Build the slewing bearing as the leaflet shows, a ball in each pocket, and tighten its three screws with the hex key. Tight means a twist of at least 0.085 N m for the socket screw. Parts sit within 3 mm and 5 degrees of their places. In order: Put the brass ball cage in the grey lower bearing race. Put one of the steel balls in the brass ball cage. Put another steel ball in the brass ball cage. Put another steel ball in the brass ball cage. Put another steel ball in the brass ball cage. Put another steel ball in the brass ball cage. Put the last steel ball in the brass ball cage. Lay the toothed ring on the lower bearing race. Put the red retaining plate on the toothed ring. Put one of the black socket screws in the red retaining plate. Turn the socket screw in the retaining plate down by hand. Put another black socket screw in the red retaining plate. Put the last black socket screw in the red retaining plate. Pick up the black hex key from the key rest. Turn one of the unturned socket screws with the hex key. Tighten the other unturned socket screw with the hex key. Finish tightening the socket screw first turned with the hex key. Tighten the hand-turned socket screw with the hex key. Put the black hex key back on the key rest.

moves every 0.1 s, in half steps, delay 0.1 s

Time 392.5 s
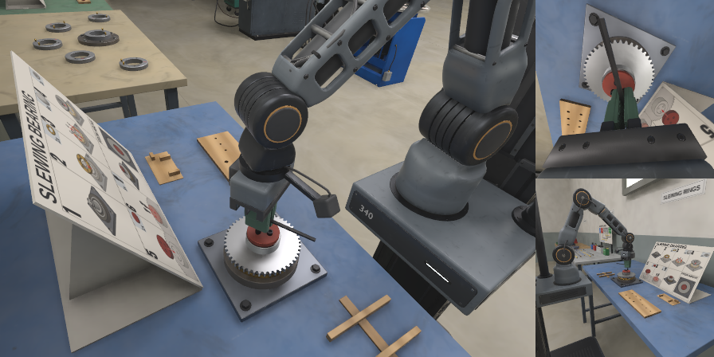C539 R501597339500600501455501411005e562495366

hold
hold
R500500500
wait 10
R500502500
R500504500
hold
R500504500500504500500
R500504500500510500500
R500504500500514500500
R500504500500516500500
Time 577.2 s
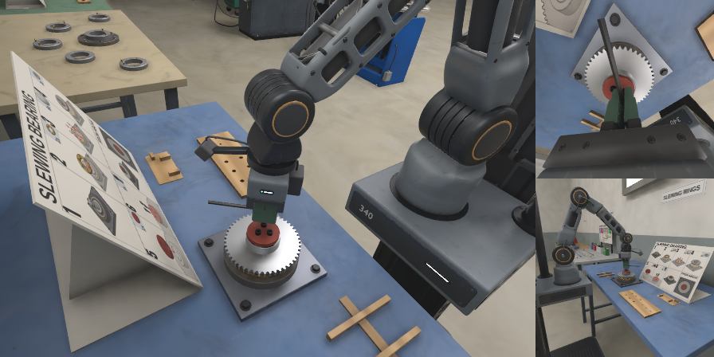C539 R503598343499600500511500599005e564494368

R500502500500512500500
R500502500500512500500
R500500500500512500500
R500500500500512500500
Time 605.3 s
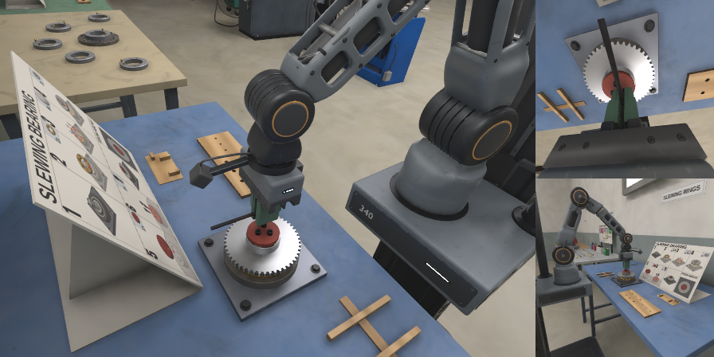C539 R503598343499600500453500588005e564494368

R500508500500536500500
R500508500500536500500
R500508500498538500500
R500508500498538500500
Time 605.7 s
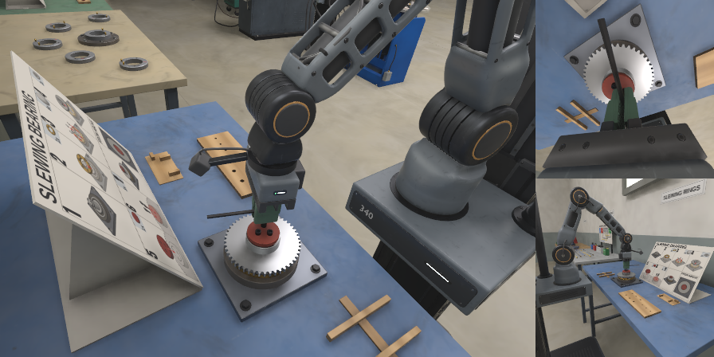C539 R503598343498600500478500598005e564494368

R500508500500536500500
R502506500500536500500
R500508500500538498500
R500508500500538498500
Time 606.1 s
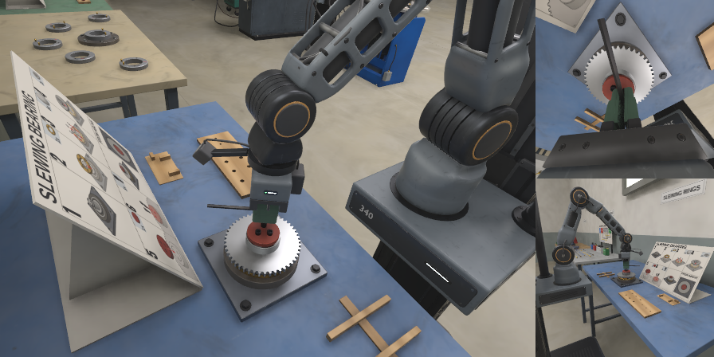C539 R503598343498600500504500600005e564494368

R502508500500536500500
R502508500500536500500
R502508500500538500500
R500508500500538498500
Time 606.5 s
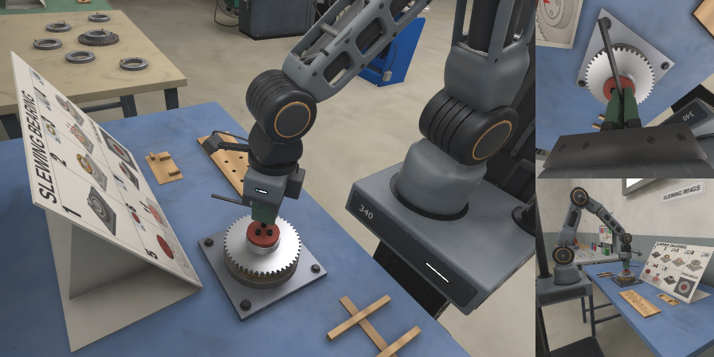C539 R503598343498600500530501595005e564494368

R500508500500536498500
R500508500500536500500
R500508500500536500500
R500506500500538500500
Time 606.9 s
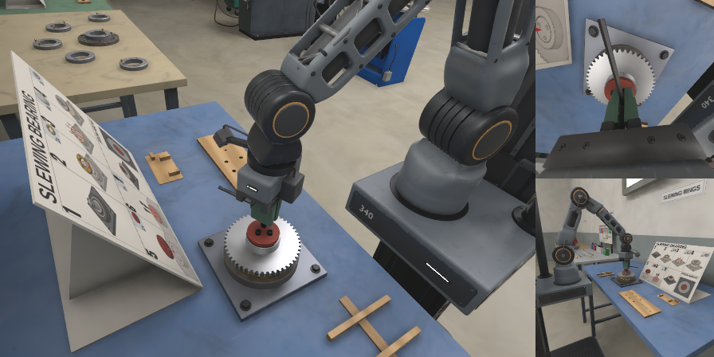C539 R503598343499600501554500584005e564494368

R500508500500538500500
R500508500500536500500
R502508500500536500500
R502508500500536500500
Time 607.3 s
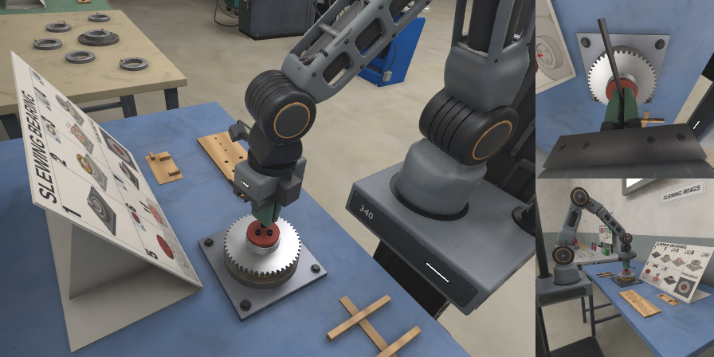C539 R503598343498600501574501567005e564494368

R502508500500538500500
R500508500500538498500
R500508500500536498500
R502508500500536500500
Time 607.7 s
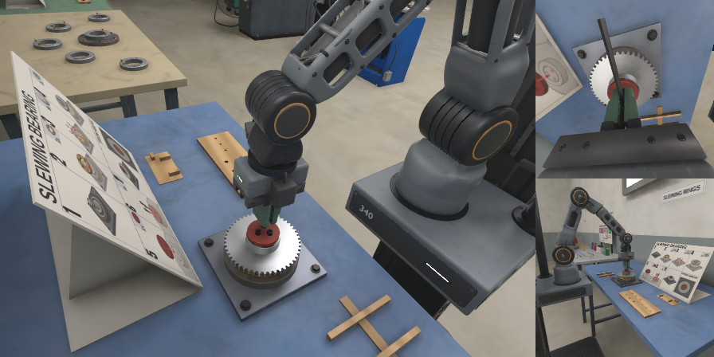C539 R503598343499600501589501545005e564494368

R500508500500538500500
R502508500500538500500
R500508500500536498500
R502508500500536500500
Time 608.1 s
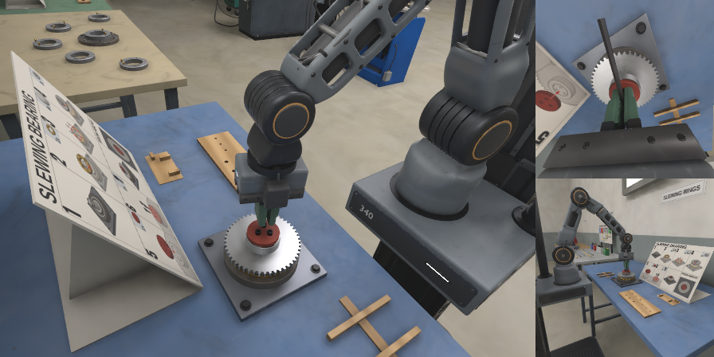C539 R503598343499600501598501520005e564494368

R502508500500538500500
R502508500500538500500
R500508500500536498500
R500508500500536498500
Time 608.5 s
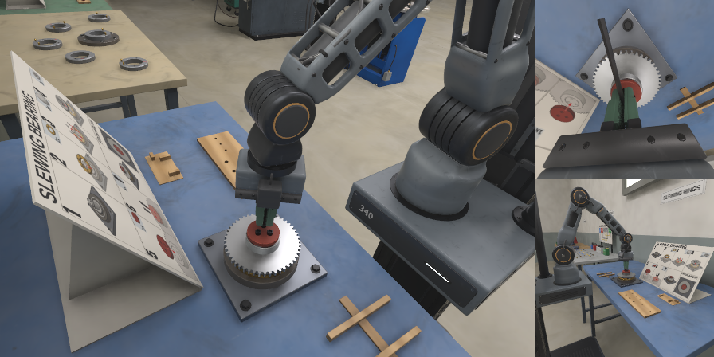C539 R503598343499600501600501494005e564494368

R502508500500536500500
R500508500500538500500
R502508500500538500500
R502508500500538500500
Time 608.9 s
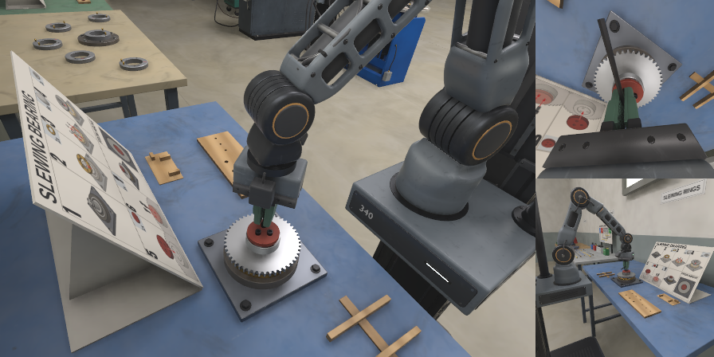C539 R503598343499600501595501468005e564494368

R502508500500536500500
R502502500500526498500
R502498500500510498500
R502498500500496500500
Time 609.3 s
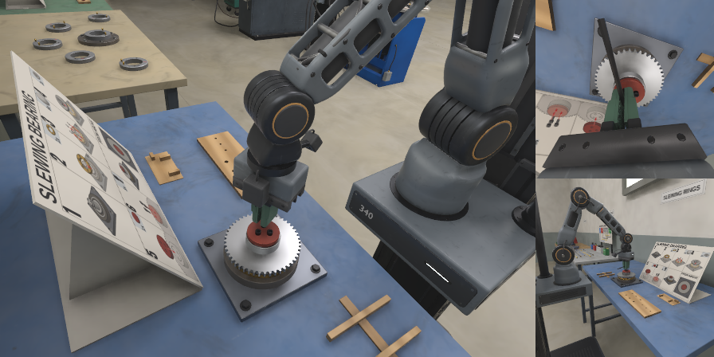C539 R503598343500600501585501447005e564494368

R500498500500490500500
R500498500500492500500
R500496500
R500494500
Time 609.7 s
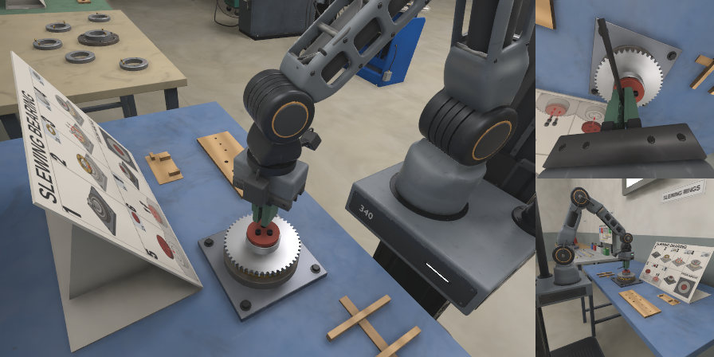C539 R503598343500600501587501450005e564494368

R500494500
R500496500
hold
hold
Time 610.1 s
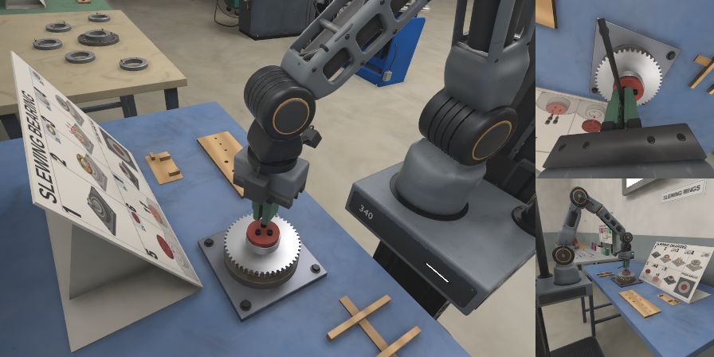C539 R503597343500600501587501451005e565494368

hold
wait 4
R498500500500480498500
R498500500500444498500
R500500500500416500500
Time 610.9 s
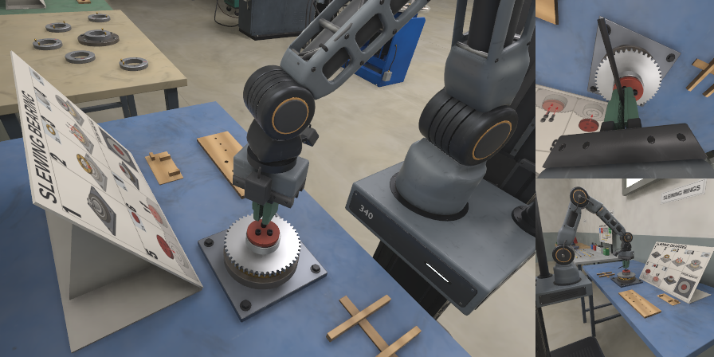C539 R503597343500600501592500460005e565494368

R500498500500406500500
R500498500500406500500
R500500500500406500500
R500500500500406500500
